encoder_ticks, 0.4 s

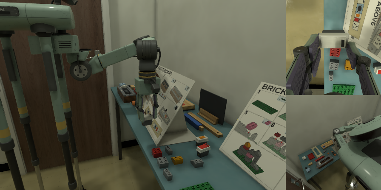R joints 5 109 86 106 71 88 -24, 461 -414 896, 1 -1 -100, 100 4 1, 44. Torso joints 601. Base. Camera 255 -994 1184, 29 90 -32, 95 -31 -1
2103,3290,3025,3258,2859,3048,1776,44,601,0,0,2048

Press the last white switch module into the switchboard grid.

1869,3284,2951,3458,2828,3050,1805,30,601,0,0,2048
